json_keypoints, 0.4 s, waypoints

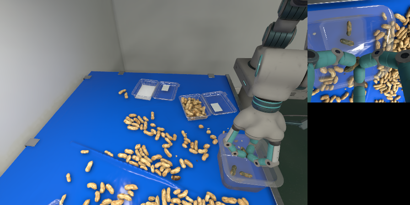R 308 640 928, -3 23 -97, 57 80 18, 8, tips 0 -16 161, 10 6 159, -12 8 162. Camera 541 916 1384, 14 -73 -67, -99 -14 -5
{"arm": {"points": [310.8, 612.4, 1044.3, 299.5, 628.9, 925.1, 315.6, 651.7, 930.1], "thumb": [0.0, -16.2, 161.3], "index": [10.2, 5.7, 159.4], "middle": [-11.6, 7.9, 161.5]}}

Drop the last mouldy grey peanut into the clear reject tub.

{"arm": {"points": [300.0, 610.9, 1037.6, 290.6, 627.5, 918.7, 302.0, 643.7, 921.7], "thumb": [0.0, -12.6, 159.1], "index": [9.5, 4.9, 159.1], "middle": [-9.4, 3.8, 158.6]}}
